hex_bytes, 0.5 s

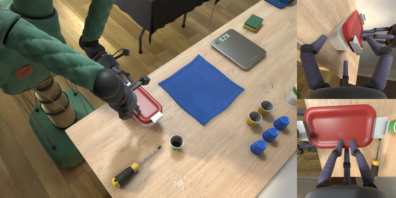R -44 713 408, 26 94 22, 92 -17 -34, 21. L -81 741 516, 62 32 -72, 21 -95 -24, 102. Camera 1690, 1 84 54, 100 -1 0

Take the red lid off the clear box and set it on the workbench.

4865586DA800800800EC17BEC897D7BDB70E81F000
